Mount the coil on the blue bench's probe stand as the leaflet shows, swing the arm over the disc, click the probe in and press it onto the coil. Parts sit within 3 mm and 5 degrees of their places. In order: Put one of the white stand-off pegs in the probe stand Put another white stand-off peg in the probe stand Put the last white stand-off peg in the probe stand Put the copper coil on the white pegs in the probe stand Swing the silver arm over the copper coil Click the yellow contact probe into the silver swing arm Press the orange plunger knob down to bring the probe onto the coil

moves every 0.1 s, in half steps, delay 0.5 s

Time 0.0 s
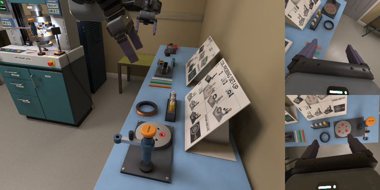C531 R496543390547588506487514402094e391468399 L506548509494569428401489497094e526521627

hold
B500497500
B498490500
B497480500
B495470500
B494462500
B493454500
B492447500
B491441500
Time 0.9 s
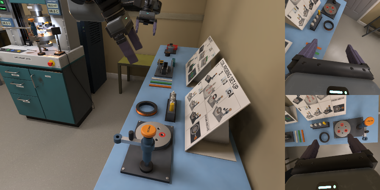C531 R494543385547588506487514402094e389468395 L504548503494569428401489497094e525521623

B490437500
B489435500
B489434500
B490435499
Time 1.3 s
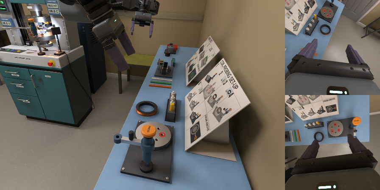C531 R486543364547588506487514402094e382468377 L496548483494569428401489497094e518521604

B490436499
B490439500
B491444500
B492451500
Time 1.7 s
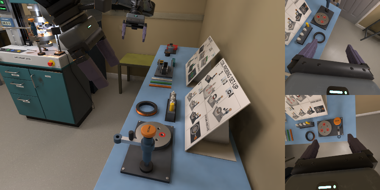C531 R477543340547588506487514402094e372468350 L486548459494569428401488497094e507521577

B494458500
B495466500
B496475500
B497484500
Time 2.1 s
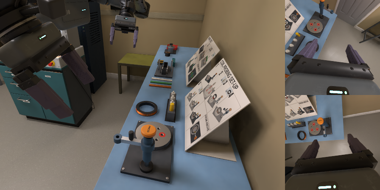C531 R467543314547588506487514402094e361468324 L476548433494569428401488497094e497521551

hold
hold
hold
hold
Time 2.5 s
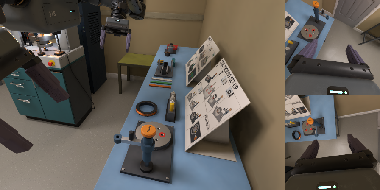C531 R461543299547588506487514402094e356468309 L471548418494569428401488497094e492521537

hold
hold
hold
R504506504500500500460 L520514506503492500460
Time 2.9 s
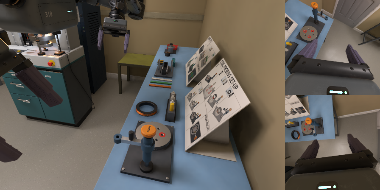C531 R461543299547588506487514402094e355468308 L470548417494569428401489497094e491521535

R508512511499500501460 L542530515507484502460
R512520519497500500460 L560544523510476504460
R515524522497500500500 L573552527511472503500
R519530526496500501460 L577556529511468503460
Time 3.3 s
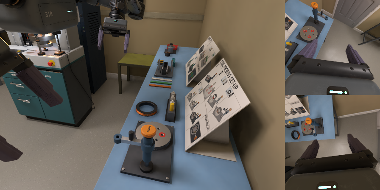C531 R460543299547588506487514402094e355468308 L470548417494569428401489497094e491521535

R522532529496500501469 L577556529511468503469
R522534532496498501500 L579556530513468502500
R522534532496498501500 L579556530511468500500
R522534529496500501500 L579556530510466502500
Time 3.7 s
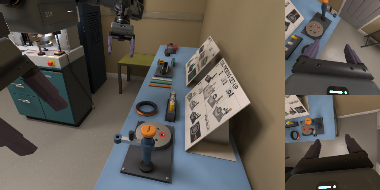C531 R463547302546588505487512402065e358470306 L482557422504574433403487480067e488522539

R522534529496500501500 L577556531510466502500
R522532532496500501500 L576554530508468500500
R522532532494500500500 L576554530510468499500
R521534530 L576556530510466499500
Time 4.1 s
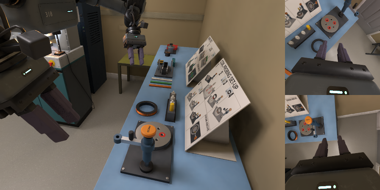C531 R468555309545589502488509401034e364476302 L500570428517580442411488456036e486525541

R522534529496500501500 L577554529508466500500
R523534530 L577554531507468499500
R522532529496500501500 L577554531509468497500
R516528526496500501500 L574554531507466499500
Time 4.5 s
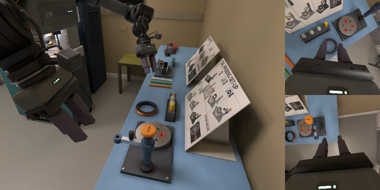C531 R473562316545589499488505401034e372484298 L517582435530584454425491435036e485528540

R515522522496498501500 L572550528506468497500
R512518516 L559542524506474497500
R508512511 L541530516503482497500
R504506504 L520514506501490499500
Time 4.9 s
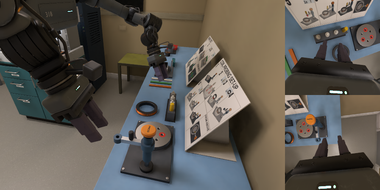C531 R477570322544590497488502401034e380494296 L534595442540586469444496417036e486531536

R501502501 L506504503
hold
hold
L502518496
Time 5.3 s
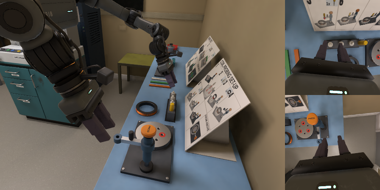C531 R480574326544590495489501401034e385501295 L547604448546587481462500408036e487534531

L504536493499502499500
L502542493
L500538497
L500536500
L500530500
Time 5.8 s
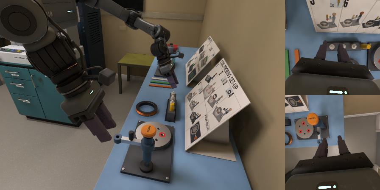C531 R480574326544590495489500401034e385502295 L548606448546587481463500407036e487535530

L499518501
hold
hold
L500500500500500500473
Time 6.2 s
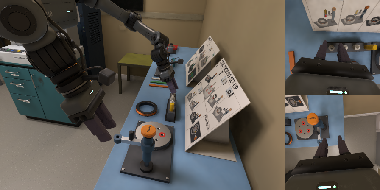C531 R480574326544590495489500401034e385502295 L548614447546586481462500408036e486537529

hold
hold
hold
hold
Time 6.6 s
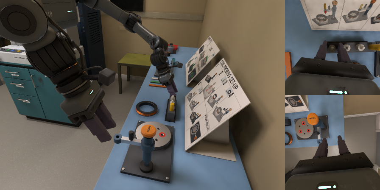C531 R480574326544590495489500401034e385502295 L548617447547586481462500408036e485538529

hold
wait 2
L500496500
L494476500
L489454497
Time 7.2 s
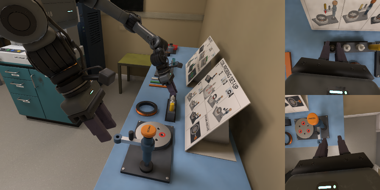C531 R480574326544590495489500401034e385502295 L548617447547586481462500408021e485538529

L468442481500504500500
L456440459500508500500
L459460431501512501500
L470486407501518501500
L475500396500520500500
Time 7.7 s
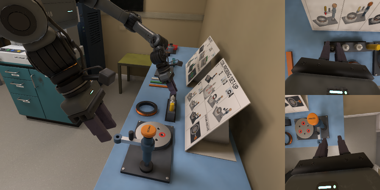C531 R480574326544590495489501401034e385502295 L547612447547586480462500408021e485537530

L477504398500520500500
L478506399500522500500
L477504398500522500500
L477504398499520499500
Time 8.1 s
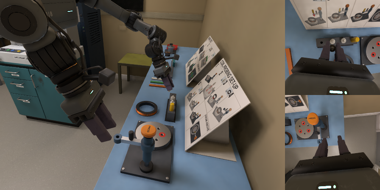C531 R480574326544590495489500401034e385502295 L538603433544587476453500412021e489536523

L478504399499520499500
L477506400500520500500
L477508400500520500500
L477516403500518500500
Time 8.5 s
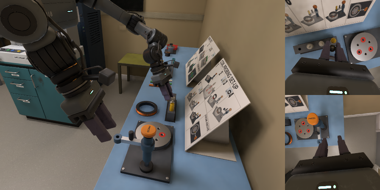C531 R480574326544590495489500401034e385502295 L534604410540587470440500420021e491537506

L478530413500514500500
L484542440
L492546472
L496532493
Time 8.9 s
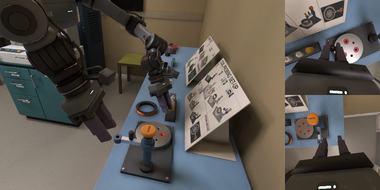C531 R480574326544590495489500401034e386502295 L529606387535586464428500431021e491536487

L499514501
R500500500
hold
hold
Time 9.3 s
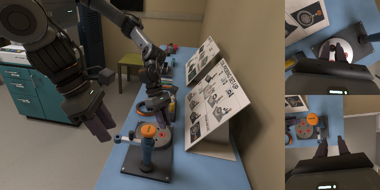C531 R480574326544590495489500401034e385502295 L525614374532587462424500435021e486537473

L499512501
L499524501
L497528500
L499524499
L501514501
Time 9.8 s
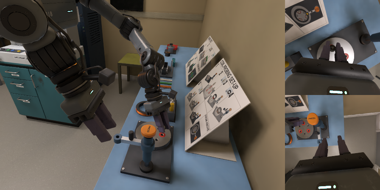C531 R480574326544590495489500401034e385501295 L525616374533586462424500435021e486538473

hold
hold
hold
hold
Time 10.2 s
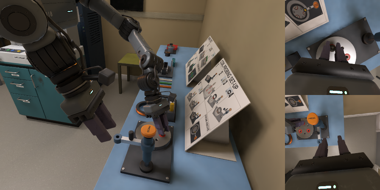C531 R480574326544590495489500401034e385501295 L525620374533587462424500435021e484539471

L500502500500500500515
L500502500500500500514
hold
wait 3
L500486500
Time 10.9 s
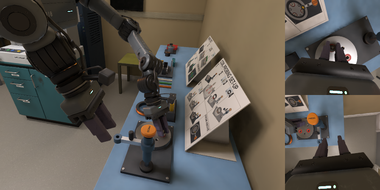C531 R480574326544590495489500401034e385501295 L525621374533586462424500435021e484539472

L501462501
L505438511500500500505
L509424530
L519428554500494500500
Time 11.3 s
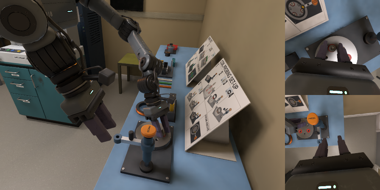C531 R480574326544590495489500401034e385501295 L525622374532587462424500435035e484540471

L528448576500488500500
L532470588500484500505
L533490596501480501497
L533500598501476501500
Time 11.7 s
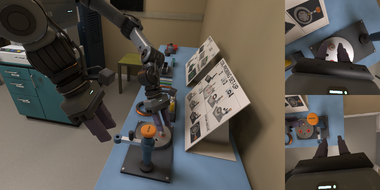C531 R480574326544590495489500401034e385501295 L526609377533586461424500435035e489536477

L535502597500476500500
L535502597500478500500
L536502598501478501500
L535502597501478501500
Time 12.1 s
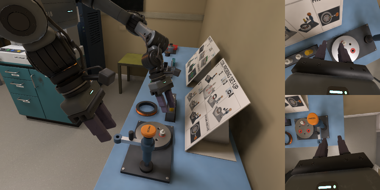C531 R480574326544590496489501401034e385501295 L532602395537586466432500427040e493535494

L533506596500482500500
L527516580500488500500
L517530553500494500500
L509532524
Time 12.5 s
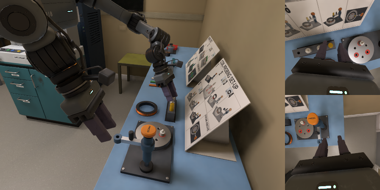C531 R480574326544590496489501401034e385501295 L540602417542587473446500416037e492535510

L504518507
hold
hold
hold
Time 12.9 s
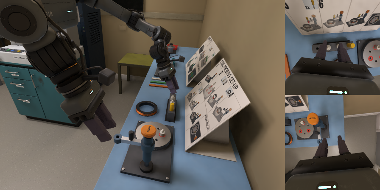C531 R480574326544590496489501401034e385501295 L545606434544587477455500411037e490535521

L496520498
L496538498
L496542498
L500536500
L500520500
